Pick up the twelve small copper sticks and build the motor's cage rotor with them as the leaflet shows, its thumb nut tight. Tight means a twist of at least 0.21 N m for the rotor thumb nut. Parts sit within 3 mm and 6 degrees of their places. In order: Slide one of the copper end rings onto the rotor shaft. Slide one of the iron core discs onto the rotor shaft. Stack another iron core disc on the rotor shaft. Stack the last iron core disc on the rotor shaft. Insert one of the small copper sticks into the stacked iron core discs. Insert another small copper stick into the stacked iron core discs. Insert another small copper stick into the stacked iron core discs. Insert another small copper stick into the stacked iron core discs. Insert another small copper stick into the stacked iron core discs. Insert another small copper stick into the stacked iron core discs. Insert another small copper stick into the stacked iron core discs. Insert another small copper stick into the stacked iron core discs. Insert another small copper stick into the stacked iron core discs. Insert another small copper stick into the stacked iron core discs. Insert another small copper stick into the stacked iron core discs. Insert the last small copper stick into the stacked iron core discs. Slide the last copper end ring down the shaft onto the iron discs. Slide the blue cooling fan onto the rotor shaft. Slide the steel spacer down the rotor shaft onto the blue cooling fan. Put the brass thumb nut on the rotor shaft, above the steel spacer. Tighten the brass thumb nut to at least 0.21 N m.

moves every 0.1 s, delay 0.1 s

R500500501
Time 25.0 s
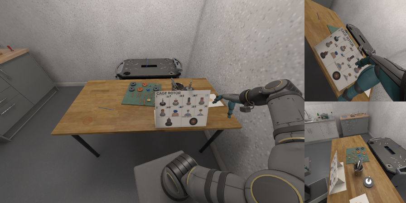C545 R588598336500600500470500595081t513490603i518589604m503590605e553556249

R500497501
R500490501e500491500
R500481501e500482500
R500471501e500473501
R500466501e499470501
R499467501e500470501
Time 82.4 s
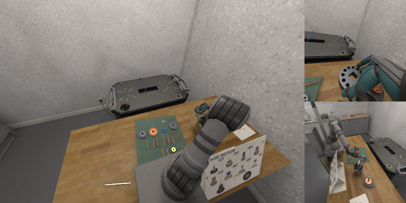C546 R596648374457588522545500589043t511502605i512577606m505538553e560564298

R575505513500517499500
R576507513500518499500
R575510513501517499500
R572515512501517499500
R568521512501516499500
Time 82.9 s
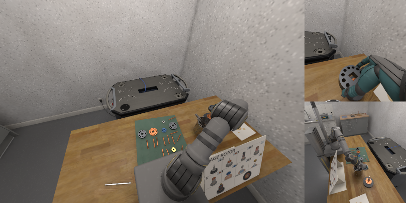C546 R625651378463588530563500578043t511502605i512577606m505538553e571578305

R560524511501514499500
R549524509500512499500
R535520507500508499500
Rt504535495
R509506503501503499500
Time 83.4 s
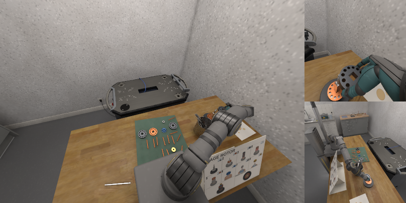C546 R646660382468588535575500567043t511502605i512577606m505538553e579596308

hold
hold
hold
hold
hold
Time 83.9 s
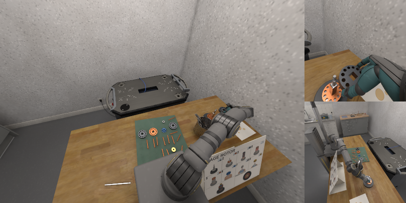C546 R647661382470588537576499565043t512502605i512577606m505538553e579597308

hold
R499498500
R498498500
hold
hold
R499498500
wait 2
R493498505
R486498510499499500500
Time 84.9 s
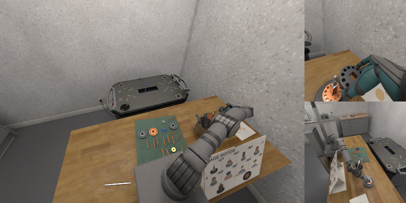C546 R647661383470588537576499565043t512502605i512577606m505538553e579597308

R479498515499499499500
R477499517498498499500
R478504516
R481510513498499499500
R487519509
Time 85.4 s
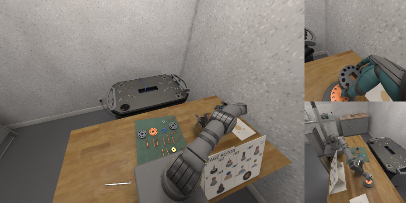C546 R639662388470589535575499566043t512502605i512577606m505538553e575594311

R493525505
R496529502
R499528500
R499519500
hold
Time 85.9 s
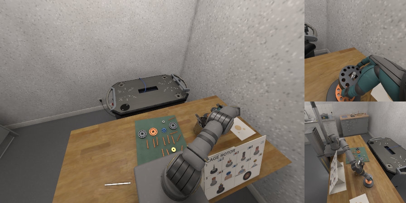C546 R638672389470589534575500567043t512502605i512577606m505538553e576599312

hold
hold
hold
R500503500501500500500
R500506500501500499500
R500508500
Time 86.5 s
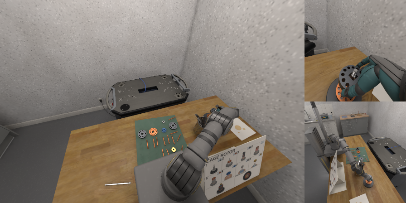C546 R638674389470589534575499567043t512502605i512577606m505538553e577600312

R500507500
R499505500
hold
hold
hold
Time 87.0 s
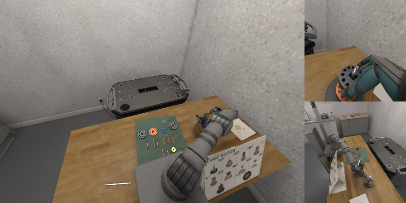C546 R638677389471589535575498567043t512502605i512577606m505538553e577602312

hold
R500508500
R500517500
R500526500
R499529500
R499527500
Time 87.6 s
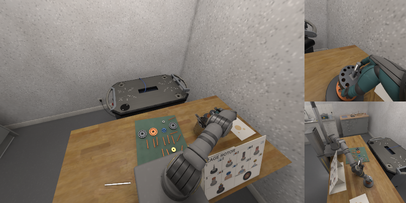C546 R638682390471589535575498567043t513502605i512577606m505538553e578607312

R499523499
R500515499
Rt501535495
hold
hold
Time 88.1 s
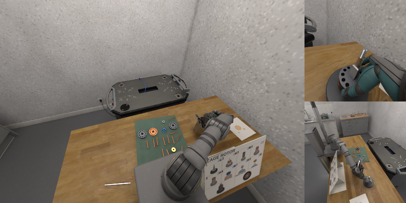C546 R638689389471589535575498567043t513502605i512577606m505538553e579612312

hold
R499500500t500518500i501483500
Rt500499500i500499500
Ri500501500
Rt500499500i500501500
Rt500499500i500501500
Rt500498500i500502500
Rt500492499i500508499m500499504
Rt500491499i501509499m500498506
Ri501506499m500498506
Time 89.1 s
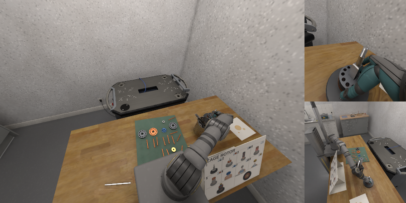C546 R638689389471589535575498567057t513493604i512588604m505537556e579612312

Rm500500505
Rm500501504
Rt500499500
Rm500500502
hold
R500495500
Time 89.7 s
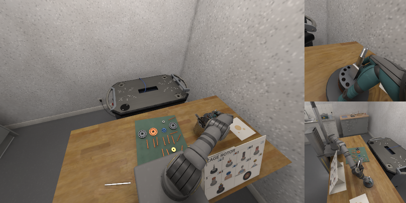C546 R638689389471589535575498567061t513490603i513589604m505537562e579612312

R500486500
R500473500
R500460500
R500449500
R500442500
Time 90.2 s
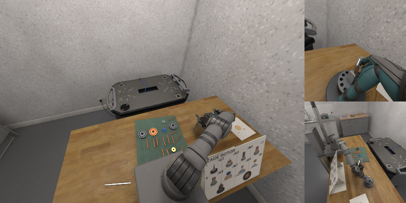C546 R638680390471589535575498566061t513489603i513589604m505536562e578604312

R499443500
R499450500
R499464500
R499478500
hold
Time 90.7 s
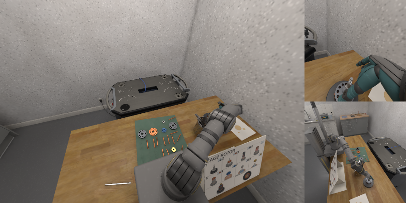C546 R638662389471589535575498566061t513489603i513589604m505536562e575593311

hold
hold
hold
R492491499500496500500
R483481497500492500500e492482498
R469470495500486500500
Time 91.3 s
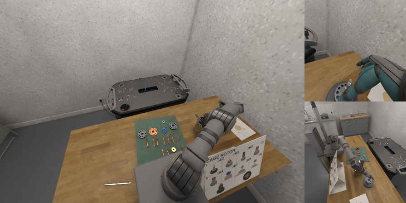C546 R637661389470589534574498568061t513489603i513589604m505536562e574590311

R459464492500481500500
R450465491500477500500
R445469489500474500500
R442478489500473501500
R441485489500472501500
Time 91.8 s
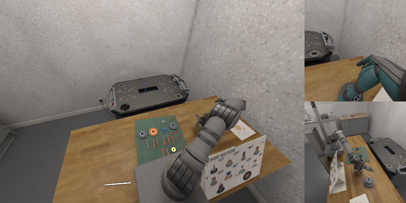C546 R621649386463589526554498584061t513489603i513589604m505536562e568577306

R441490489500472501500
R441492489500472501500
R441494489499472501500
R440495489499472501500
R440496489499472501500
